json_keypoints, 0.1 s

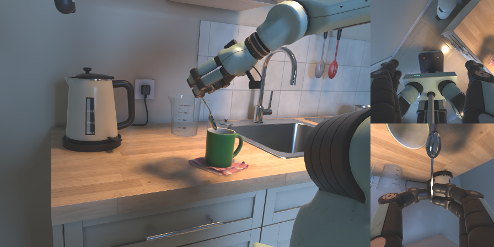R 391 -549 206, 76 -18 -63, 29 95 8, 1, tips 0 -14 159, 15 9 160, -15 11 160. L 448 -41 356, 0 0 -100, 0 -100 0, 152, tips 0 92 177, 15 -91 178, -15 -91 178. Camera 160 179 290, 33 -92 -23, -93 -35 6
{"right": {"points": [300.2, -528.2, 281.3, 388.4, -559.4, 205.4, 394.4, -539.3, 207.1], "thumb": [0.0, -13.7, 158.8], "index": [15.2, 9.0, 160.0], "middle": [-15.2, 10.8, 159.5]}, "left": {"points": [448.1, -41.5, 475.9, 448.0, -127.6, 355.9, 448.0, 44.7, 355.9], "thumb": [0.0, 92.0, 176.6], "index": [15.2, -90.6, 178.0], "middle": [-15.2, -90.6, 178.0]}}

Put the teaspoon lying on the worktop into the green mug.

{"right": {"points": [276.1, -544.1, 280.3, 375.7, -572.9, 218.9, 379.9, -553.3, 219.9], "thumb": [0.0, -10.8, 157.0], "index": [15.2, 7.3, 159.2], "middle": [-15.2, 9.1, 158.8]}, "left": {"points": [448.3, -41.5, 475.9, 448.3, -127.7, 355.9, 448.3, 44.6, 355.9]}}
